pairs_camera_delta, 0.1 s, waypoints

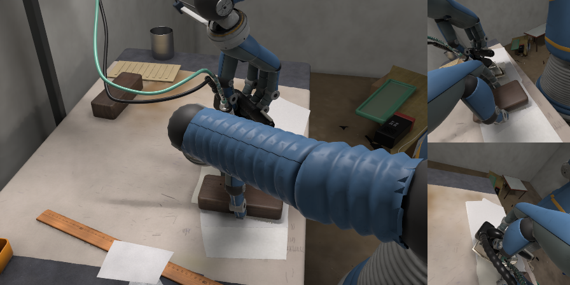R 60 -95 1072, -14 83 55, 80 -22 55, 0, tips 32 65 194, 37 93 198, 8 87 199, -23 92 194. L 66 110 963, 18 79 58, -17 61 -78, 82, tips 26 -20 198, 37 -127 200, 7 -128 199, -22 -129 193. Camera 1497, 0 -80 -60

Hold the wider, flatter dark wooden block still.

R: position x=+1 y=-6 z=-3 rotation rx=-0.3 ry=+0.1 rz=-0.1 thumb thumb_x=-3 thumb_y=+20 thumb_z=-8 index index_x=-1 index_y=-12 index_z=-4 middle middle_x=+0 middle_y=-8 middle_z=-5 ring ring_x=+1 ring_y=-5 ring_z=-3 | L: position x=+1 y=+0 z=+0 rotation rx=+0.0 ry=-0.1 rz=+0.1 grip=-15 thumb thumb_x=+1 thumb_y=-37 thumb_z=-6 index index_x=-1 index_y=+21 index_z=-3 middle middle_x=+0 middle_y=+12 middle_z=-2 ring ring_x=+0 ring_y=+5 ring_z=-1
